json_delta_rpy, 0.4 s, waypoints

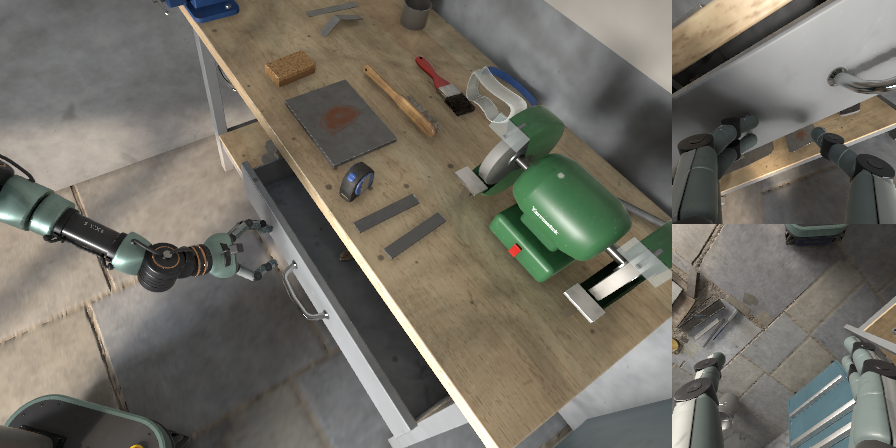R 656 -237 204, 0 0 -100, 0 100 0, 126, tips 0 -75 146, 12 74 147, -12 74 147. L 402 558 35, 63 63 -45, 46 -77 -44, 58, tips 0 39 145, 12 -35 147, -12 -38 146. Camera 581 130 870, -5 53 -84, 97 23 9

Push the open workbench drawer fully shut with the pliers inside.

{"right": {"position": {"x": 0.1, "y": 0.1, "z": -0.2}}, "left": {"position": {"x": 66.0, "y": 65.6, "z": 0.2}, "rotation": {"roll": 1.0, "pitch": -1.1, "yaw": 0.0}, "grip": 0.50, "thumb": {"thumb_x": 0.0, "thumb_y": 0.2, "thumb_z": 0.0}, "index": {"index_x": 0.0, "index_y": -9.3, "index_z": 1.1}, "middle": {"middle_x": 0.0, "middle_y": -0.3, "middle_z": 0.0}}}
